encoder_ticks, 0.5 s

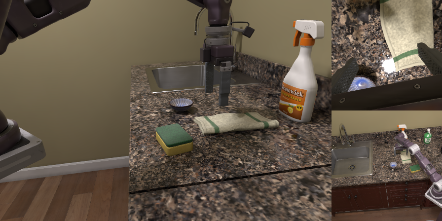R joints 12 62 -4 47 3 71 30, 632 -175 77, 0 0 -100, -71 -71 0, 110. Camera 56 -435 289, 73 57 -38, 60 -80 -5
2189,2753,2005,2580,2087,2857,2387,110

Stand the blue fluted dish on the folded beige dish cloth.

2072,2698,1985,2690,2106,2806,2479,110
